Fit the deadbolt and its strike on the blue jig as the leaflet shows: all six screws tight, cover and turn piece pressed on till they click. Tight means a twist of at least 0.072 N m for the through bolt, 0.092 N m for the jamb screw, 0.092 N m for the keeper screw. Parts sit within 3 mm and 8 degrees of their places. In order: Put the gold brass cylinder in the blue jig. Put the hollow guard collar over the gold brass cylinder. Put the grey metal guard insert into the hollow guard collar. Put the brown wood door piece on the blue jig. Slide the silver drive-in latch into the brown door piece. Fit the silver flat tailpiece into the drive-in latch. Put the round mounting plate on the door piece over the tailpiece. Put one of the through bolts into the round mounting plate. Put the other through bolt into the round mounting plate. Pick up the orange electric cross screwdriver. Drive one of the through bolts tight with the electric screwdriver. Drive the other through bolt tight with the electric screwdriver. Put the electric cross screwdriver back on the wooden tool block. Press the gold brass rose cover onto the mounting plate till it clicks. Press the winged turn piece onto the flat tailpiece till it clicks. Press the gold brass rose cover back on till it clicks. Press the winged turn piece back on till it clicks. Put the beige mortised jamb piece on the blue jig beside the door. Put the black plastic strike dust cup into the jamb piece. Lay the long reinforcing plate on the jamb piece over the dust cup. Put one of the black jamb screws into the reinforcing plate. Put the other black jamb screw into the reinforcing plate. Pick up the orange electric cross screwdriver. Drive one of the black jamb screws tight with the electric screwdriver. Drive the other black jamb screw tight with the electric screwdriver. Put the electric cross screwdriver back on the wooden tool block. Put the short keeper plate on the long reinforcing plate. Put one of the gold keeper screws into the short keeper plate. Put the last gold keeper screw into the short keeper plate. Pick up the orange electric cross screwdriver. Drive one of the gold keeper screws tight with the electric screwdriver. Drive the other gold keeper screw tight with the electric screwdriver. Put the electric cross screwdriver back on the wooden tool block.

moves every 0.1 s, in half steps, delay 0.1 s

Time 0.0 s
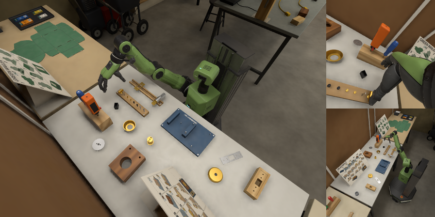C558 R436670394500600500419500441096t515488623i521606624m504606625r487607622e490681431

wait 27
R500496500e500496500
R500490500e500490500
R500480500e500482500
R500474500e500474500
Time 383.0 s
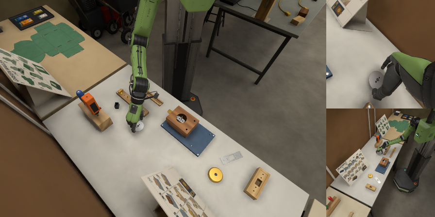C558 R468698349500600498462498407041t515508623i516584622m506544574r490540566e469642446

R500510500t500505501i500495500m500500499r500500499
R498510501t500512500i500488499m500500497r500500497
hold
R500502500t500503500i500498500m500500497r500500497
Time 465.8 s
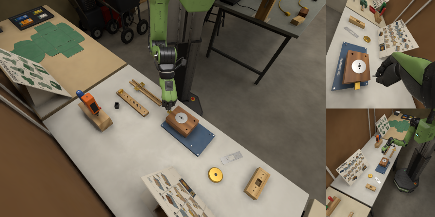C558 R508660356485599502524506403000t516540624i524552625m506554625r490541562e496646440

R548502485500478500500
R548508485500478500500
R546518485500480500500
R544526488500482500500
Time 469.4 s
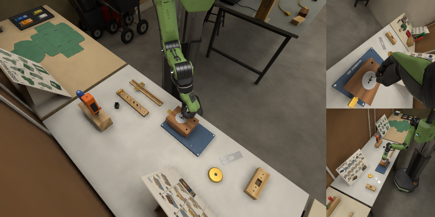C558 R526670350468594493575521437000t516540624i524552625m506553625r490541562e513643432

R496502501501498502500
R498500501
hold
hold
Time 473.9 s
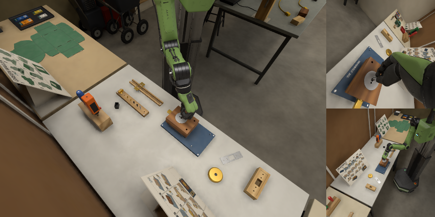C558 R526673350473596494567515427000t516540624i524552625m506553625r490541562e512644436

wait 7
R500502500
R500504500
R500506500
R502508499
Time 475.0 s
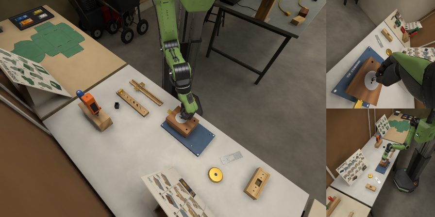C558 R526673350473596494567515427000t516540624i524552625m506553625r490541562e512644437

R500508500
R500508500
R500506500
R500508500
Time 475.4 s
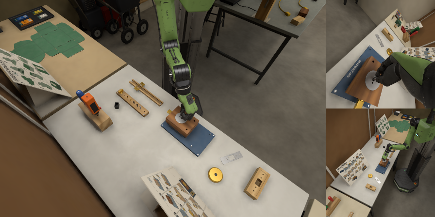C558 R526675350472596494567515427000t516540624i524552625m506553625r490541562e511644437

R500508500500502500500
R500508500
hold
hold
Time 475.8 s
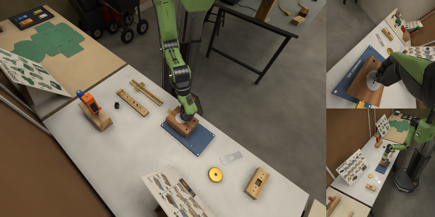C558 R526676350473596494567515427000t516540624i524552625m506553625r490541562e511644437

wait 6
R500500500
hold
R500502500
hold
R500504500
R498504501
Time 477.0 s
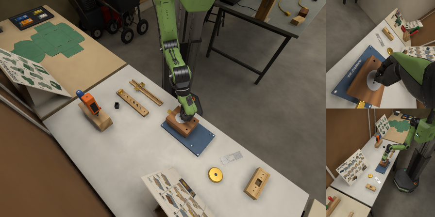C558 R526677350473596494567515427000t516540624i524552625m506553625r490541562e511644437

hold
hold
hold
hold
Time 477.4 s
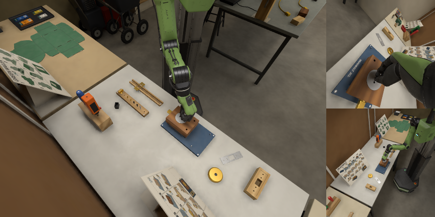C558 R525677350472596494566515427000t515540624i524552625m506553625r490541562e511644438

hold
hold
hold
hold
Rt500502500m500499500
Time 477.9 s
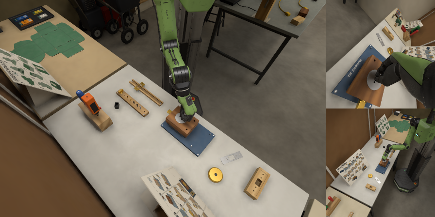C558 R525677350472596494566515427000t515541624i524552625m506553625r490541562e511645438

Rt500499500i500502500m500502500r500500501
Rt500495500i500505500m500505500r500499503
Rt500494500i500506500m500506500r500499504
Rt500494501i500506501m500505501
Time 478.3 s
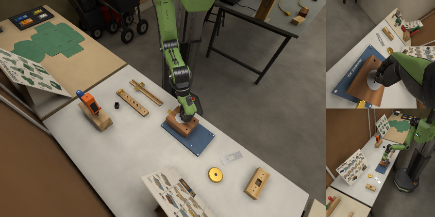C558 R525677350472596494566515427005t515537624i524557625m506557625r490540565e511645438

Rm500504501
Rt500499500m500502500
Rm501500500
Rm500499500
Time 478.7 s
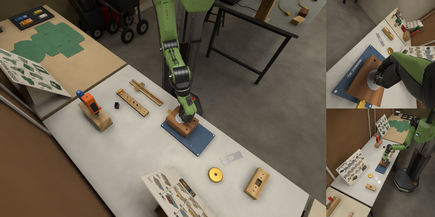C558 R526677350472596494566515427011t515534625i524560626m506561625r490540566e511645438

Ri499499499
hold
R500498500t500498500i499501499m500502500
R500496500i500502500
R500490500
R500482500
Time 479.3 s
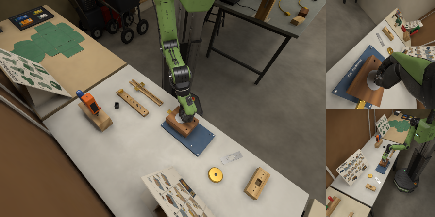C558 R525677350472596494566515427013t515533624i523561625m506561625r490540566e511644437

R502474499
R502472499500498500500
R502478499
hold
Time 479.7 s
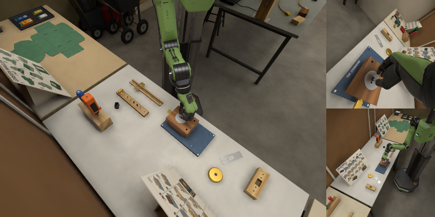C558 R526672350473596494567515427014t515532624i523562625m506562625r490540566e512644436

hold
hold
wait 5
R493498504500504500500
R483496507500508500500
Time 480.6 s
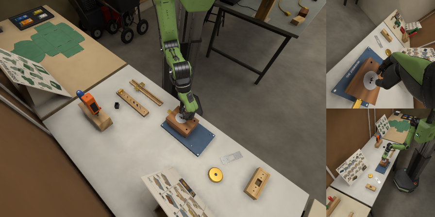C558 R526671350473596494567515427014t515532624i523562625m506562625r490540566e511644436

R476494510499514498500
R470494512499518498500
R464494513501522496500
R463494516501526496500
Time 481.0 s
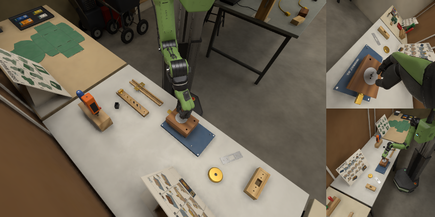C558 R521670352473596496561514422014t515532624i523562625m506562625r490540566e508645438

R461494517498528494500
R463494516498530492500
R463498516498530492500
R464498513498530492500
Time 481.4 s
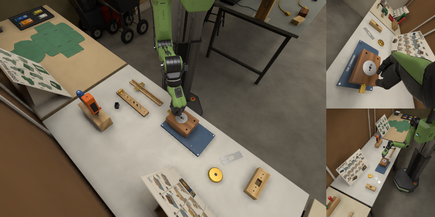C558 R513669356479598501542510410014t515532624i523562625m506562625r490540566e500647443

R464498513498530492500
R462498514498530492500
R463502516498530492500
R463502516495528491500
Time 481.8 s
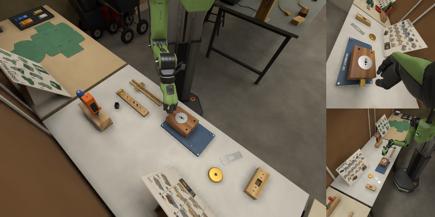C558 R506669359485599503522507403014t515532624i523562625m506562625r490540566e492647447

R462502518493528492500
R458502520493528492500
R456506520493530492500
R454510521493528492500
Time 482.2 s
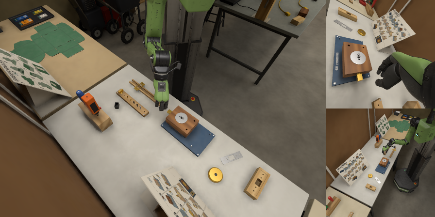C558 R499669362491600502505502400014t515532624i523562625m506562625r490540566e485647452

R449516525491528492500
R443520526491528492500
R438526528494526494500
R436532529495522497500
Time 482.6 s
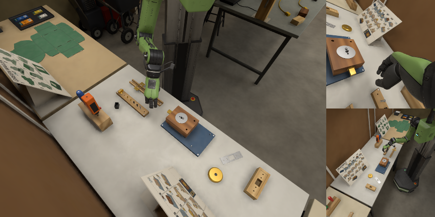C558 R489672367497600497484497401014t515532624i523562625m506562625r490540566e473644461

R440538528497516499500
R443540524498512501500
R452538520500510500500
R463532516500506500500
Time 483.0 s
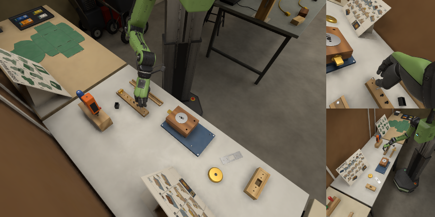C558 R475681373498600495471495405014t515532624i523562625m506562625r490540566e458637469

R476526512
R484522509
R493520504500498500500
R498520501
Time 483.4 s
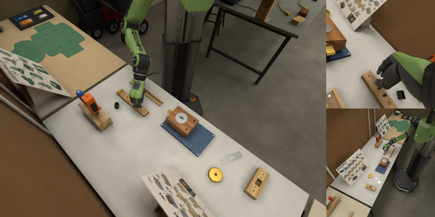C558 R470687375499600495469495405014t515532624i523562625m506562625r490540566e455635472

R499520498500496500500
R499516498
R500510500
hold
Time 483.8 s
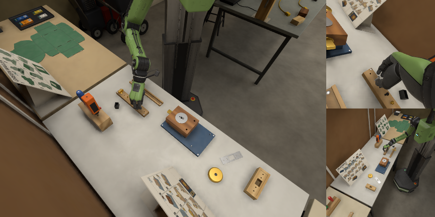C558 R470690375499600495471495404014t515532624i523562625m506562625r490540566e456636472

R500500500
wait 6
R500502500
hold
R502502499500498500500
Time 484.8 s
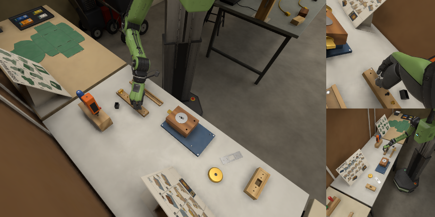C558 R470691375499600495471495404014t515532624i523562625m506562625r490540566e457636472

hold
hold
R500500500500500500500
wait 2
Rt500505500i500496500m500495500
hold
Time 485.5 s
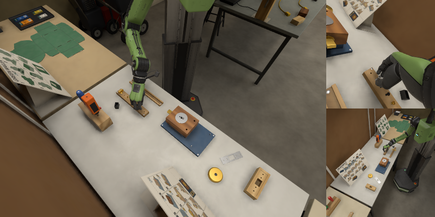C558 R470691375499600495472495404012t515533624i523561625m506561625r490540566e457636472

Rt500505500i500495500m500495500
Rt500504500i500495500m500495500
Rt500504500i500495500m500495500
Rt500499500i500495500m500495500
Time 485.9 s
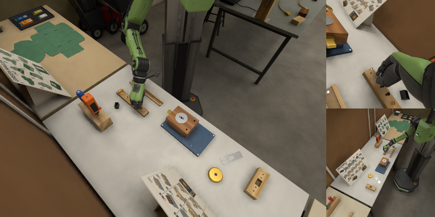C558 R470691375499600495472495404002t515538625i524555626m506554626r490540566e457636472

Rt500504498i500499499m500499498r500500499
Rm500500499r500500497
Rt501507498i499498499m500499499
Rr500500497
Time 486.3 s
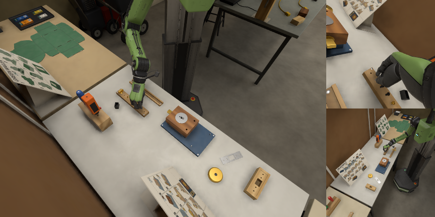C558 R470691375499600495472495404001t515539624i524556625m506554625r490540564e457636472

hold
hold
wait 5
R500494500500502500500
R499488498
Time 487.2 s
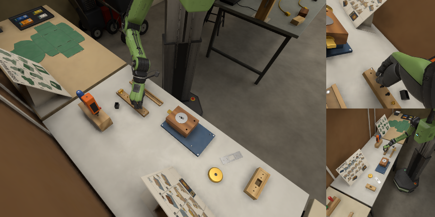C558 R470691375499600495472495404000t515539624i524555626m507554625r490540562e457636472

R499486498500502500500
R500488500500502500500
R500488500500502500500
R500488500500502500500
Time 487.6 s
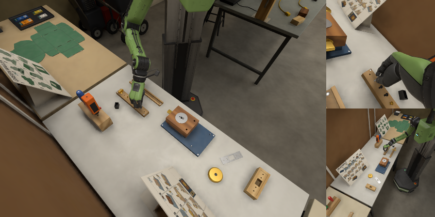C558 R470689375499600495470495405000t515539624i524555626m507554626r490540562e456635471

R500488500500502500500
R500488500500502500500
R500486500500502500500
R500486500500504500500
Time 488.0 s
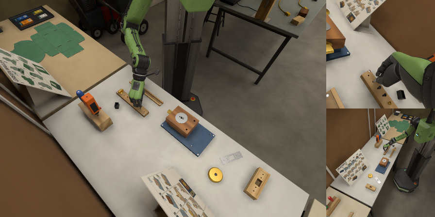C558 R470686375498600495469495405000t515539624i524555626m507554625r490540562e455635471

R500486500
R500486500
R502490499500502500500
hold
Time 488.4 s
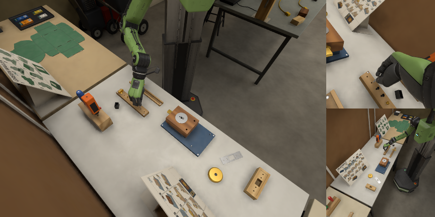C558 R470683375498600495467494406000t515539624i524555626m506554625r490540562e454634471

hold
R500500500
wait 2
Rt500504499i499496498r500501499
hold
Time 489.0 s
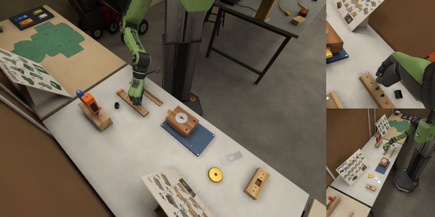C558 R470683375498600495466495406000t515539624i524555626m506554625r490540562e454634471

hold
R504492499
R508482498
R513468494500502500500
